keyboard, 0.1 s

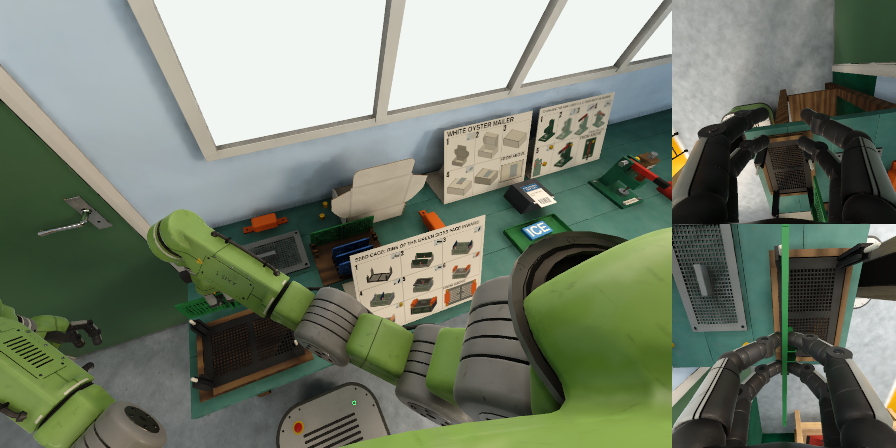R -274 646 266, 0 100 0, 33 0 -94, 0, tips 19 -6 146, 18 9 146, -18 8 146, -18 -7 146. L -552 643 121, 0 100 0, -16 0 99, 34, tips 19 25 147, 18 -25 147, -18 -25 147, -18 25 147. Base. Head -20 53. Camera 1675, 0 80 60, 100 0 0

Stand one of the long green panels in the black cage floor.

R> f7 w1 q1
